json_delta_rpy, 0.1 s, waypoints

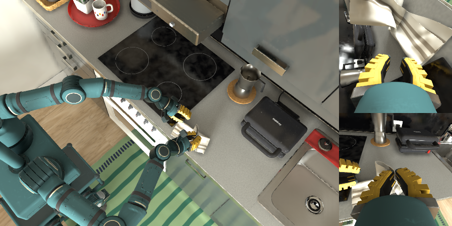R 624 -476 1019, 92 -21 -35, -12 -96 27, 1. L 690 -357 951, 34 -77 -54, -37 42 -83, 25. Camera 170 -710 2226, 34 30 -89, 71 -71 3

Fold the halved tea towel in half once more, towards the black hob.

{"right": {"position": {"x": 5.5, "y": -20.9, "z": 12.3}, "rotation": {"roll": 3.4, "pitch": -1.0, "yaw": -2.6}, "grip": 0.03}, "left": {"position": {"x": -10.5, "y": 5.5, "z": 3.7}, "rotation": {"roll": 0.7, "pitch": 10.1, "yaw": 9.6}, "grip": 0.26}}
